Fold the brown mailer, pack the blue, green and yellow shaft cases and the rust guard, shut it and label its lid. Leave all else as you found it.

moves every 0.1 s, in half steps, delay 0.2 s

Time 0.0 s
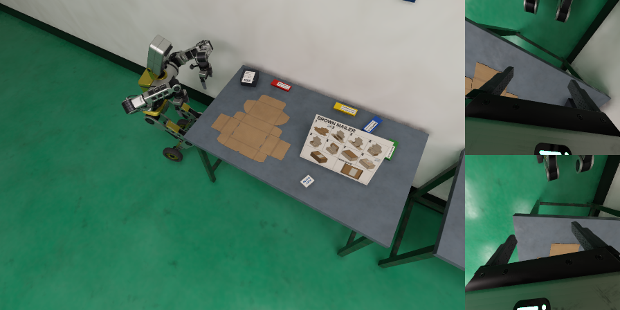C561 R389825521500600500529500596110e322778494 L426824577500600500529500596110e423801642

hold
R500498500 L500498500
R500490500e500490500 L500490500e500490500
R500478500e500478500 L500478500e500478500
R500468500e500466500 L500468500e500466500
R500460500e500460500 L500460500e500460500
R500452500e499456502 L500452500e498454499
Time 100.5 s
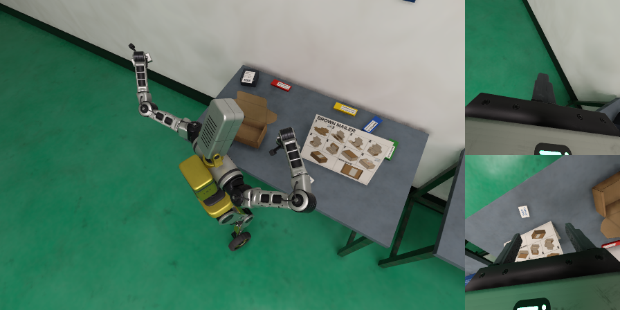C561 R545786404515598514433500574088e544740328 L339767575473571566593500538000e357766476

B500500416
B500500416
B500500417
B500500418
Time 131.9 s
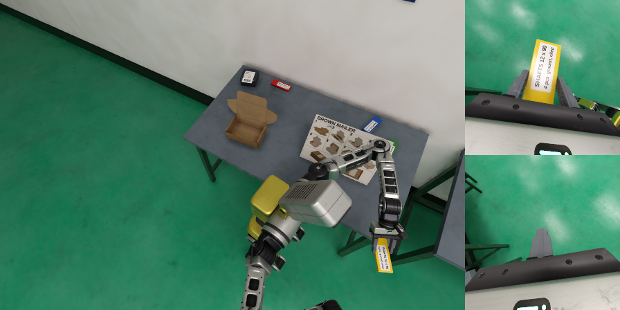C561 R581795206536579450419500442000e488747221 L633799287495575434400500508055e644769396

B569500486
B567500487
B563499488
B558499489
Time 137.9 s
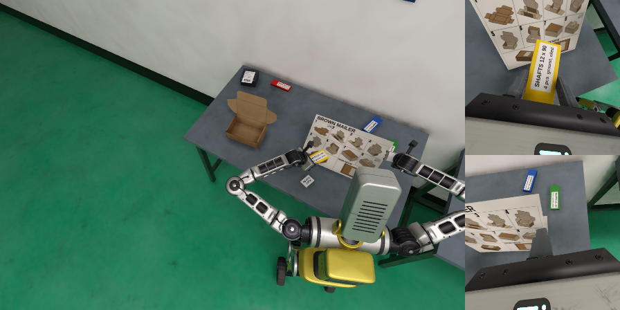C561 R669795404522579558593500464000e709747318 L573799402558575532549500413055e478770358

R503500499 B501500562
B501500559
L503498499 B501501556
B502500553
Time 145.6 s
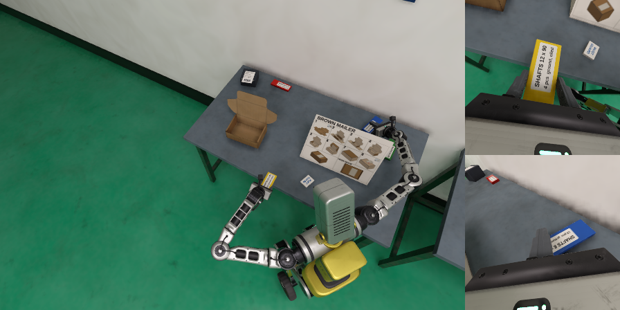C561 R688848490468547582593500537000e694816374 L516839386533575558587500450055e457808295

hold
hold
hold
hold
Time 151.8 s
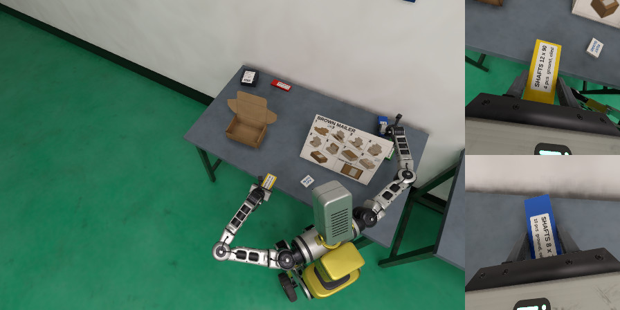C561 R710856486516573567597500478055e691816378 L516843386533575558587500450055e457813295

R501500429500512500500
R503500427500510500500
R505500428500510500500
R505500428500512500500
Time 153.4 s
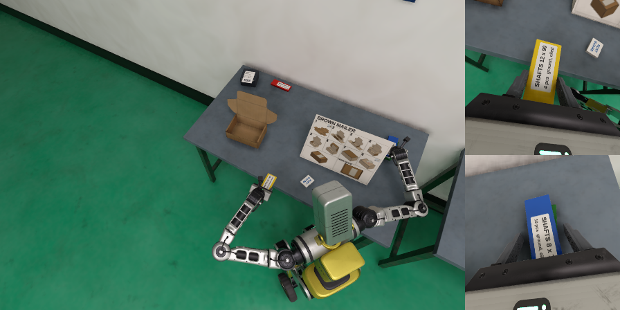C561 R713860450529572563591500458096e703839346 L516843386533575558587500450055e457813295

R499502502482504509500
R499502502467506516500e494468555
R499500502462508519500
R500500500459508520500
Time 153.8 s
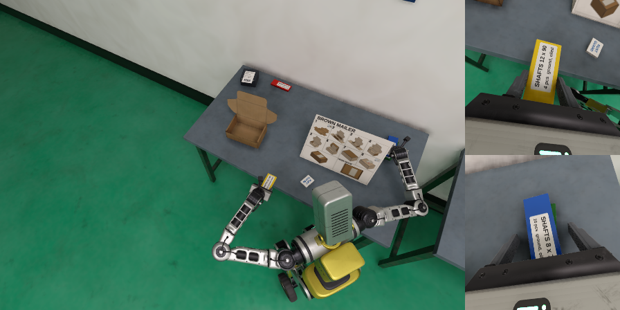C561 R713860450528576559590500457098e703837348 L516843386533575558587500450055e457813295

R499498502459508520500
R499498502462506519500
R498498499477504511500
R500498500492502504500
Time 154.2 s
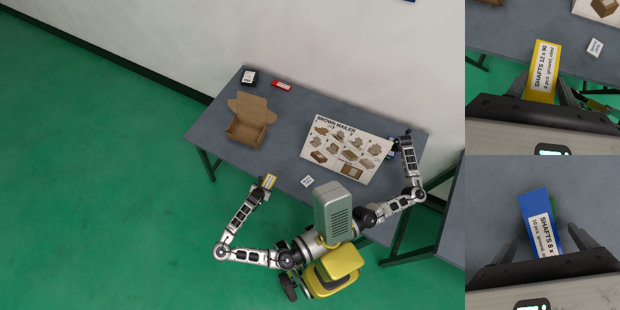C561 R713860451518593532588500452098e699826363 L516843386533575558587500450055e457813295

R503500499
hold
hold
hold
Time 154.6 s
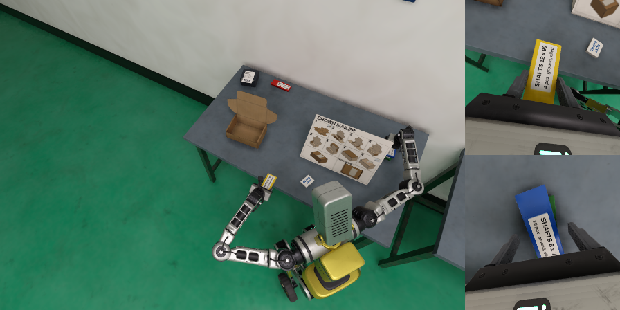C561 R713860451513597522587500450098e697822369 L516843386533575558587500450055e457813295

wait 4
R503512497500508500500
R506522496500516500500
R505524497500512500500
R500516500
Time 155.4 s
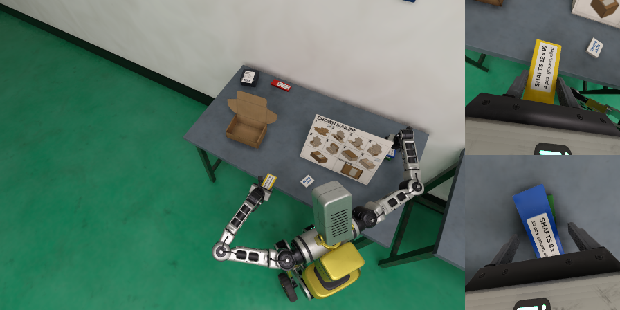C561 R713861450514597522585500447098e697822368 L516843386533575558587500450055e457813295

R500508500
R500502500
hold
R500500500500500500460
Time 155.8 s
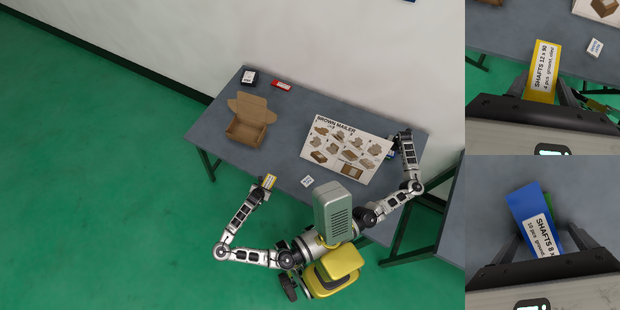C561 R713864450515597521583500444098e697823368 L516843386533575558587500450055e457813295

R500500500500500500460
R500500500500500500460
R500500500500500500475
hold
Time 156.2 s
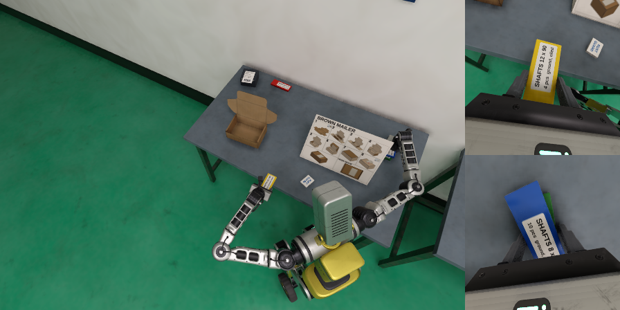C561 R713864450515597521583500444060e697823368 L516843386533575558587500450055e457813295

hold
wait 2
R500500500500506500500
R500500500500510500500
R500500500500512500500
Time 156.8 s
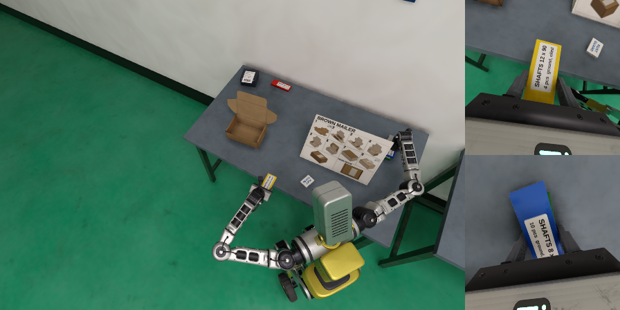C561 R713864450515597521582500443057e697823368 L516843386533575558587500450055e457813295

R503498499500510500500
hold
R500498500500502500514
R498498499500502500509
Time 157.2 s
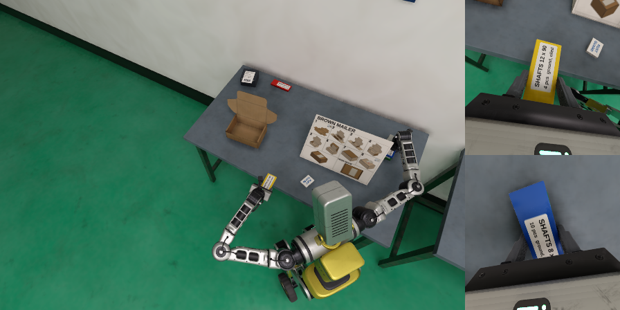C561 R714864450516597520578500437057e697823368 L516843386533575558587500450055e457813295

hold
hold
hold
hold
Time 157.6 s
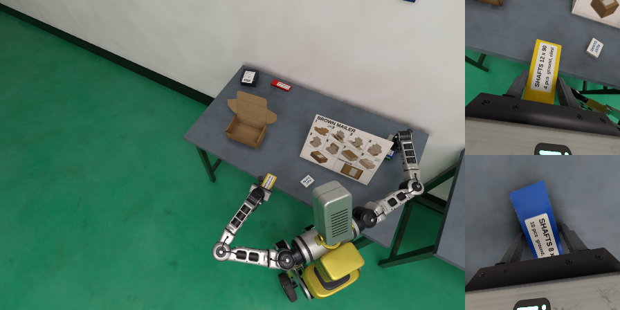C561 R713864450516597520577500436071e697823368 L516843386533575558587500450055e457813295

R500502500500498500500
R500502500500490500500
R500500500500482500500
R500498500500486500500
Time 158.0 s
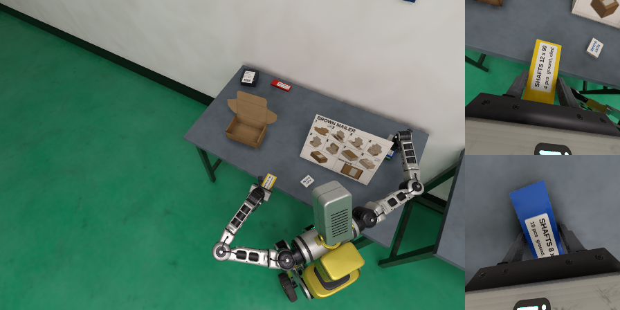C561 R713864450516597520578500438066e697823368 L516843386533575558587500450055e457813295

hold
hold
R500500500500500500474
hold
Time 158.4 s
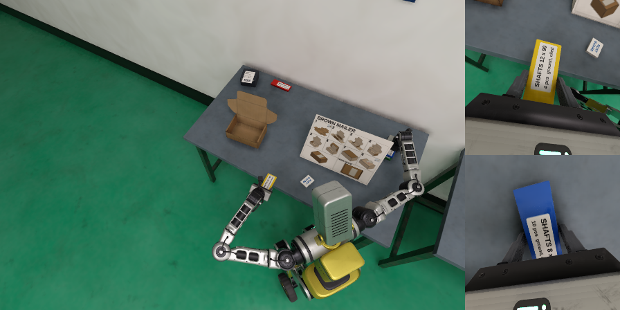C561 R713864450514597521583500444066e697823368 L516843386533575558587500450055e457813295

R500500500
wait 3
R500494500
R500484500
R503470499
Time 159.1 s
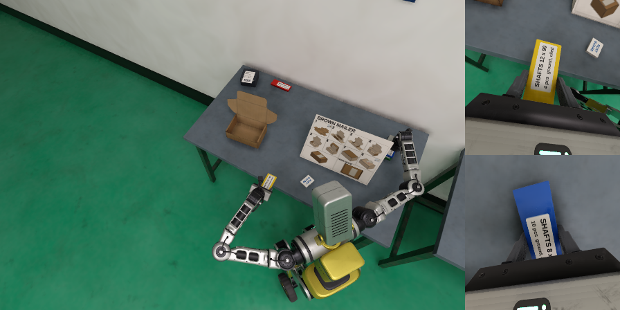C561 R713864450514597521583500444056e697823368 L516843386533575558587500450055e457813295

R505460497
R509456492
R511460491
R508474494
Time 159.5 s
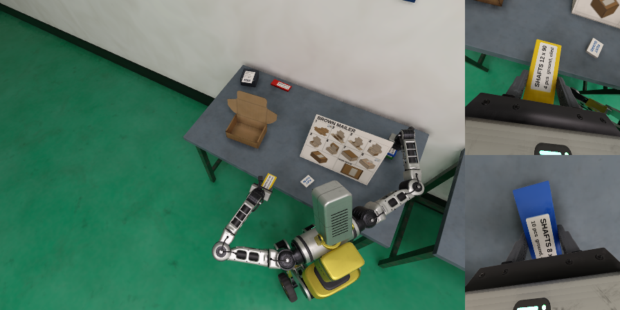C561 R714859450514597521583500444056e697822368 L516843386533575558587500450055e457813295

hold
hold
hold
hold
hold
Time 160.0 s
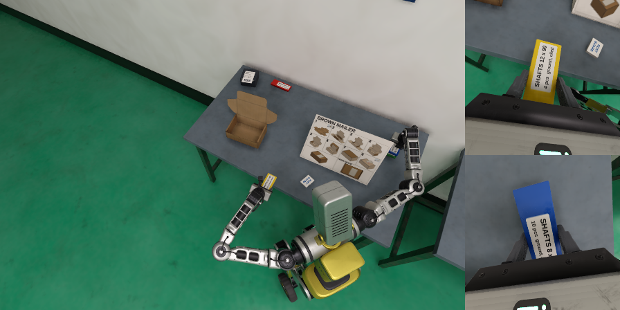C561 R716855449514597521583500444056e697822368 L516843386533575558587500450055e457813295

R498494499
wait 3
R499492497 L498494499
R499480497e500486500 L498484499e500482500
R499466497e500468500 L501468498e500466500
R500452500e500456500 L501456498e500456500
R500444500e499454502 L499448497e500454500
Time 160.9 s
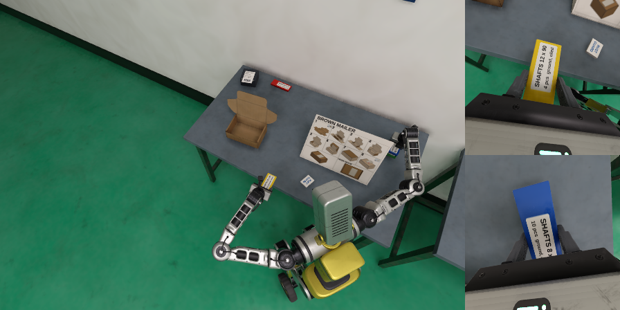C561 R716854449514597521583500444056e697821368 L516841386533575558587500450055e457812295

R498442499e499454504 L498444499e500454500
R498448499e499456502 L501450498e500456500
R501454498e500458500 L501458498e500458500
R501454498e500458500 L499458497e500458500
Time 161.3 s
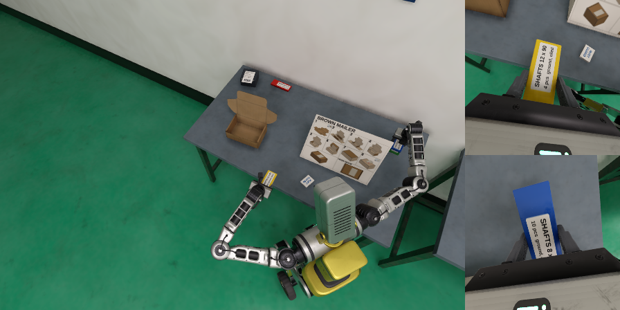C561 R716843449514597521583500444056e697811369 L516831386533575558587500450055e457802295

R499454497e500458500 L498456499e500458500
R498454499e500458500 L498456499e500458500
R498454499e500458500 L501458498e500458500
R500458500e500458500 L501462498e500460500
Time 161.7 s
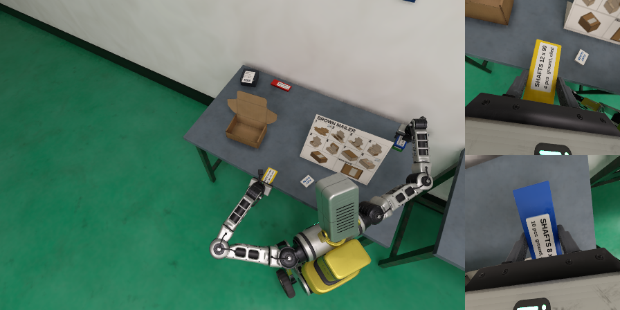C561 R716834449514597521583500444056e697802369 L516822386533575558587500450055e457793295

R501470498e501464496 L499472497e499466497
R501486498
hold
L500498500
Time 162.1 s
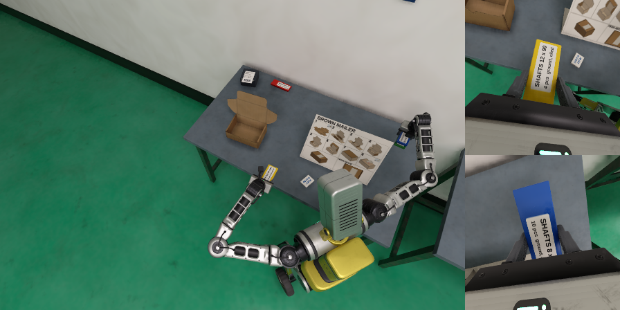C561 R716826449514597521583500444056e697793369 L516814386533575558587500450055e457785295

R498492499
hold
R499492497501500498500 L497496497
R501482484503500497500 L487498483500506500500
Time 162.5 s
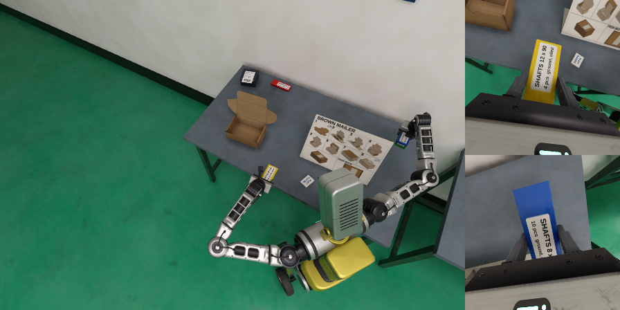C561 R716826449514597521583500444056e697793368 L516814386533575558587500450055e457784295

R506466464508498494500 L475498466500510500500
R506448445513496492500 L468500456503512499500
R506436432516494491500 L467502453503514499500
R500430424516490491500 L468502456500514500500
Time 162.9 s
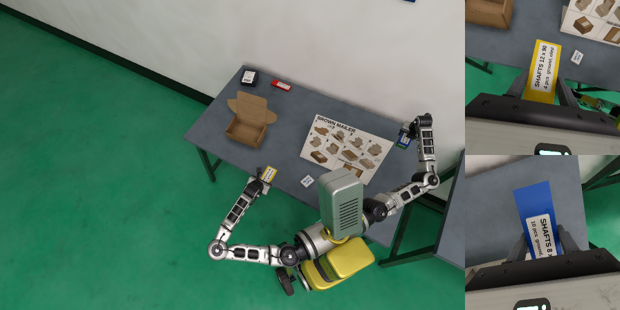C561 R716823445516596524583500444056e699796365 L513814383535575556585500447055e456785291

R495428422516484491500 L468500456500514500500
R483426420516474491500e509528454 L467502455500514500500
R468424420518464491500e511516442 L467502455500512500500
R448432428515454494500e511502442 L467502455500512500500
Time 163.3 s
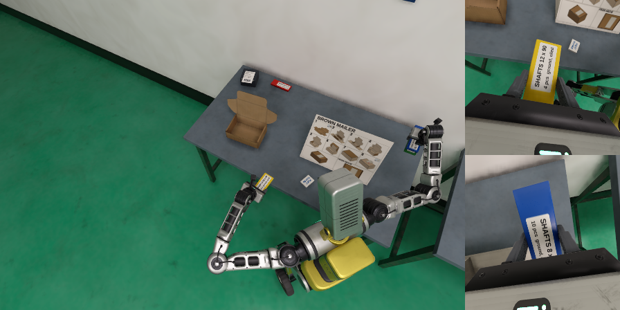C561 R716810430521591537587500451056e702805354 L507815373541574553579500438055e456789279

R431444441509448497500e510490453 L468502456500514500500
R416458455507446498500e508486465 L468504456500514500500
R405468464504446499500e507478466 L466502457501512498500
R394478469500448500500e506474477 L466500457501512498500
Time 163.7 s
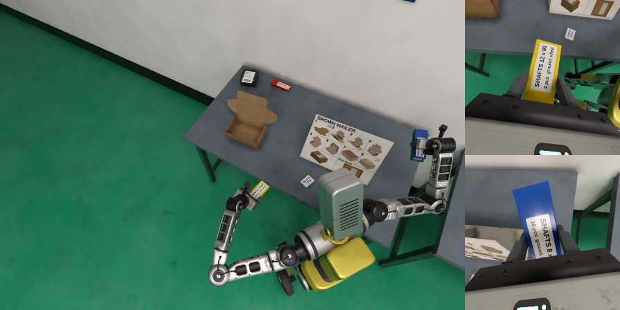C561 R706796415511585551598500480056e704806343 L500815363546574548572500431055e458791268

R384484474498452499500e505466485 L468500456500514500500
R379492478496456501500e504458487 L468500458500514500500
R375498481494458500500e504450493 L468500458500512500500
R379504484494460500500e501454509 L478500471500508500500
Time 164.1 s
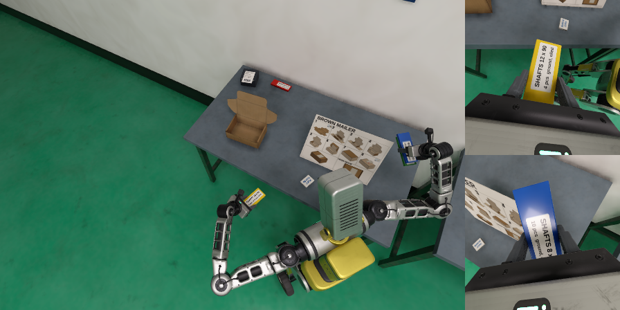C561 R685791408492585553599499517056e705801337 L493816354551574543565500424055e461793260

R383510490494460500500
R381514496494458500500
R378518499494454498500
R379522502494450498500
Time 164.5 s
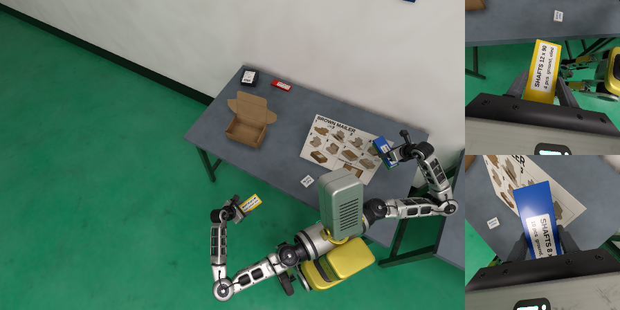C561 R659793405479587545589499545056e705793339 L488816348554574540560500420055e462792256

R383530503494448498500
R387536502497446497500
R388536500497446497500
R392536495497450497500
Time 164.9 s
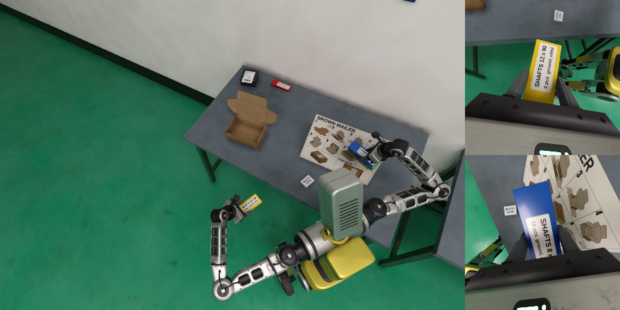C561 R637797405469589533571499570056e702790356 L488816348553574540560500420055e462792256

R396536488497454497500
R399538481497460497500
R399536474497464495500
R399536468497466495500
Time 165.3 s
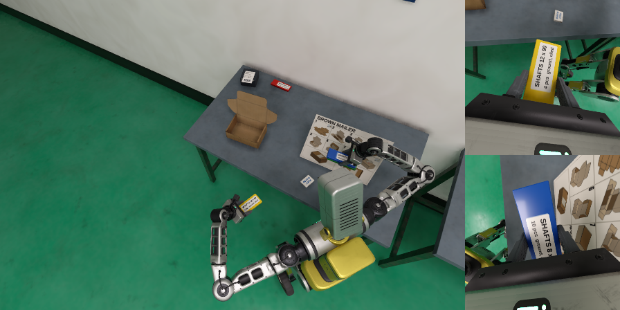C561 R614806405462591518540499592056e692791376 L488816348553574540560500420055e462792256

R398534464497470495500e412502574 Le500502500
R392536457498474493500e398498571
R388536452499476491500e378502569
R393534449499480491500e376504555
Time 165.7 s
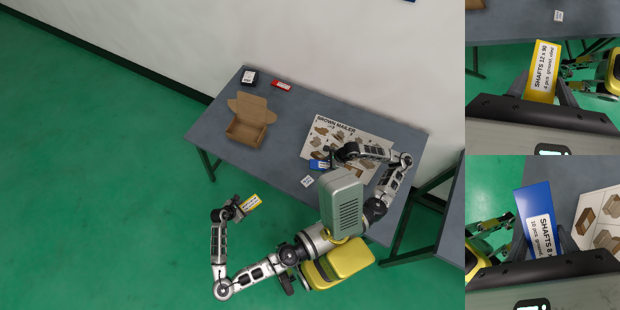C561 R589816398464593505511500599056e675793394 L488816348553574540560500420055e462793256

R405528451501484492500e383502541
R416522455502488494500e392500527
R427520459499492496500e406498515
R447514469499494496500e432498507
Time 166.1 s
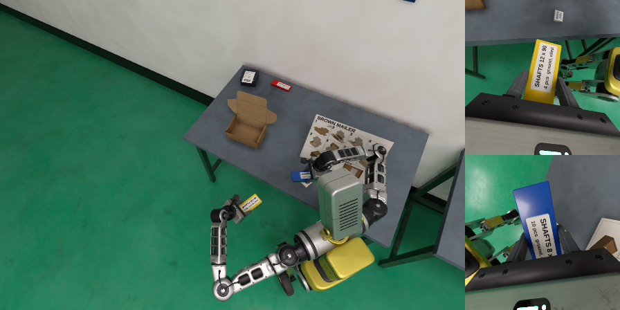C561 R566824388470596499496499600056e649794406 L488816348553574540560500420055e462793256

R467506480e454500504 L501498498
R484500490e478500501
R495498496e494498500
R500498500e500498500
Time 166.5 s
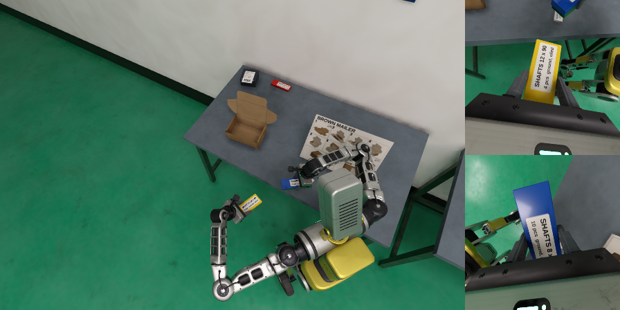C561 R554827381474596498491499600056e633794408 L488817348553574540560500420055e462793256

Re500498500
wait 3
R502496501 L501498498
hold
R503496499
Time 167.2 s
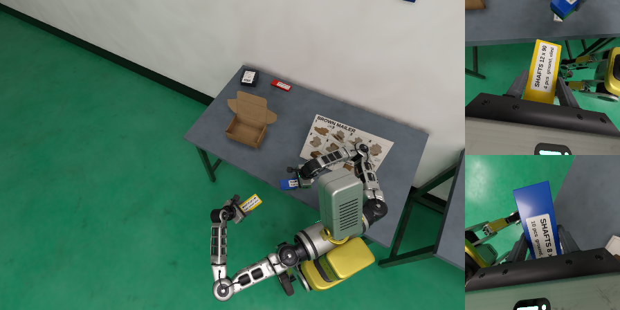C561 R553828381474596498491499600056e633794408 L488816348553574540560500420055e462793256

hold
hold
hold
B500500501
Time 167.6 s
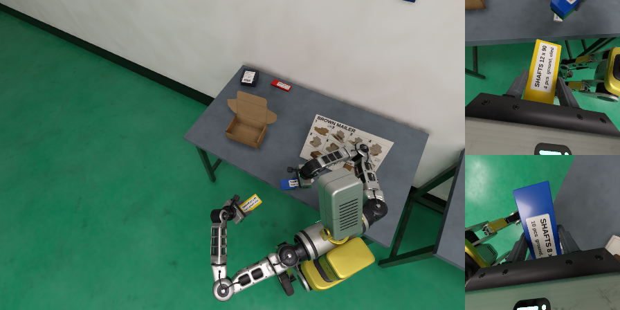C561 R554828381473596498491499600056e633794408 L488816348553574540560500420055e462793256

B500500503
B500500506
B500500509
B500500511
B500500512
